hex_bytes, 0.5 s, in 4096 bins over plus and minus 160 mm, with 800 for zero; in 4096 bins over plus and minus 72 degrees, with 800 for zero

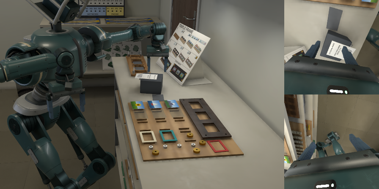R -263 573 1172, 0 100 0, -84 0 -54, 110. L 92 581 1708, 1 100 0, -100 1 -1, 72. Base. Camera 1513, 1 39 92, 100 -3 0

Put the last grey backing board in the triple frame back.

800800800800800800000AC377A9AB7F37FD81A584800800800
